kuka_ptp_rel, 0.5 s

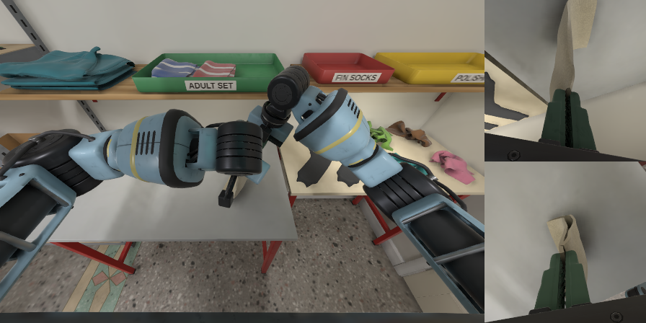R joints 97 15 -52 88 63 -102 -91, 582 -47 967, 19 23 -95, -48 -83 -29, 4. L joints 112 15 -82 114 51 -99 57, 502 -4 967, 58 -4 -81, 48 82 30, 3. Torso joints 394. Base. Head 0 46. Camera 200 0 1299, 70 0 -72, 0 -100 0

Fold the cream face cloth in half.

R: PTP_REL {A1 6.50, A2 2.85, A3 -5.40, A4 6.93, A5 1.44, A6 0.33, A7 21.45}
R: GRIP(0.0)
L: PTP_REL {A1 2.20, A2 8.51, A3 3.41, A4 5.46, A5 2.93, A6 8.04, A7 -16.45}
L: GRIP(0.0)
